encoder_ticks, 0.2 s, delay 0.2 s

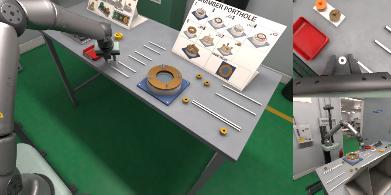R joints -43 47 -29 86 52 36 123, 644 311 22, 30 30 -90, 70 -71 0, 31. Torso joints 505. Base. Camera 174 -328 621, 50 41 -76, 66 -75 2
1557,2581,1721,3030,2643,2459,3444,31,505,0,0,2048

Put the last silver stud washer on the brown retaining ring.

1562,2588,1729,3032,2650,2450,3435,31,505,0,0,2048
